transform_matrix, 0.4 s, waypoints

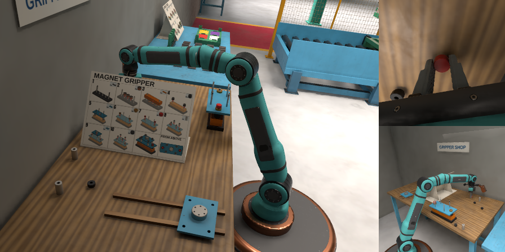R 801 -361 25, 0 0 -100, 98 19 0, 25. Base. Camera 623 1075 745, -9 -85 -52, -99 4 11
matrix: -0.186 0.983 -0.003 0.801 0.983 0.186 -0.001 -0.361 -0.001 -0.003 -1.000 0.025; gripper: 0.025
base: 0.000 0.000 0.000

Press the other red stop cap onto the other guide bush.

matrix: -0.541 0.841 0.001 0.650 0.841 0.541 0.002 -0.381 0.001 0.002 -1.000 0.081; gripper: 0.000
